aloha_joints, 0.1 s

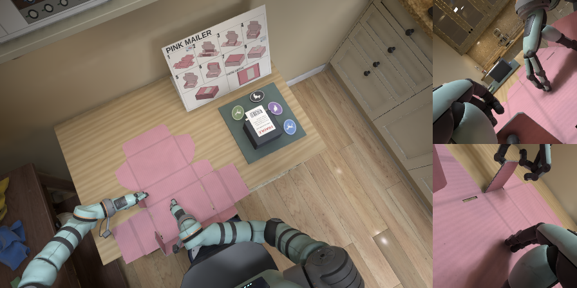R joints 20 1 -55 103 22 -109 85, 337 66 886, -3 -1 -100, 98 18 -3, 81, tips 13 -11 103, 18 89 104, 3 90 106. L joints 78 56 -117 81 4 51 35, 448 166 930, 2 -41 -91, -3 91 -41, 20, tips 14 -17 90, 14 -62 92, 5 -37 62. Torso joints 350. Base. Camera 262 -54 1940, 24 -12 -96, -45 -89 0
[1.354, 0.980, -2.041, 1.419, 0.066, 0.889, 0.615, 0.25, 0.014, -0.017, 0.090, 0.014, -0.062, 0.092, 0.005, -0.037, 0.062, 0.344, 0.009, -0.968, 1.805, 0.384, -1.900, 1.482, 1.00, 0.013, -0.011, 0.103, 0.018, 0.089, 0.104, 0.003, 0.090, 0.106, 0.350, 0.000, 0.000, 0.000]

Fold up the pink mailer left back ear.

[1.392, 0.944, -2.056, 1.453, 0.085, 0.793, 0.679, 0.25, 0.013, -0.017, 0.091, 0.013, -0.062, 0.092, 0.005, -0.037, 0.062, 0.344, 0.007, -0.959, 1.787, 0.403, -1.897, 1.476, 1.00, 0.012, -0.011, 0.103, 0.018, 0.089, 0.104, 0.003, 0.084, 0.107, 0.350, 0.000, 0.000, 0.000]
